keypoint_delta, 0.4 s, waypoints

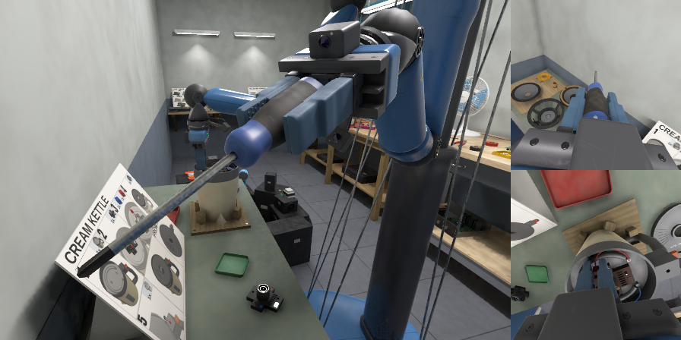R -178 299 850, 0 100 0, -3 0 100, 11. L 15 38 199, -63 31 -71, -75 0 67, 33. Base. Camera 507, 0 35 94, 100 -1 0

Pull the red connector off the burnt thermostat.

R500510500500501510501501488 L500500500525499479476499522 B500500500
